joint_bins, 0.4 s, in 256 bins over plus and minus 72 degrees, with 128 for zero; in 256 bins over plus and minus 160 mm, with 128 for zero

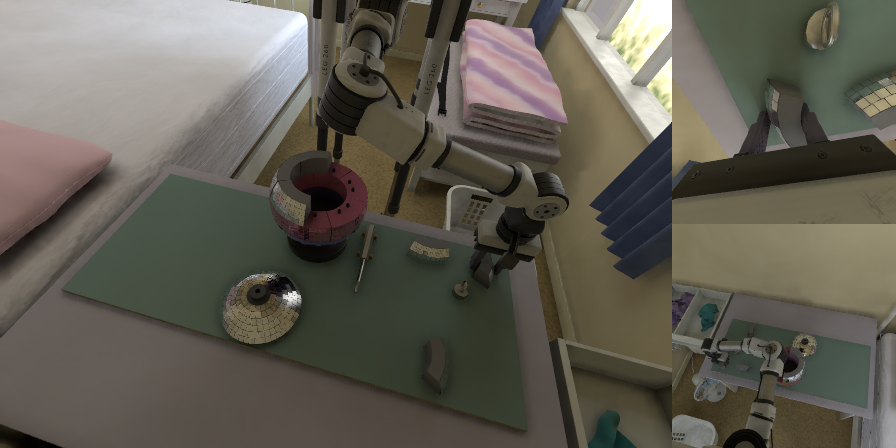R joints 3 89 -107 97 -92 73 95, 602 365 26, -1 0 -100, 0 -100 0, 41. Torso joints 647. Base. Camera 1069 97 604, -64 -12 -76, -26 96 7

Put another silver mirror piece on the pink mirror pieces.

128 129 129 129 129 129 128 88 128 128 128 128
